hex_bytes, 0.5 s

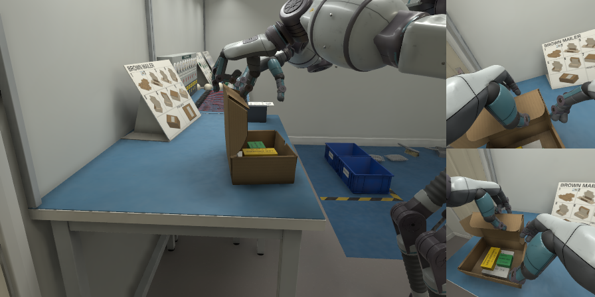R 120 150 938, -1 82 -57, -100 0 1, 92, tips 21 3 153, 30 116 154, 6 113 155. L 21 117 854, -24 93 27, 97 23 7, 35, tips 22 -20 153, 21 -97 155, 8 -54 93. Base. Camera 332, 0 32 95, 100 0 0

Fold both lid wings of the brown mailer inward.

74787A75E8008008003EF8008008008057D980B8008008006A671E3835D4875902BEF80A7F1810802808809802804804800800800
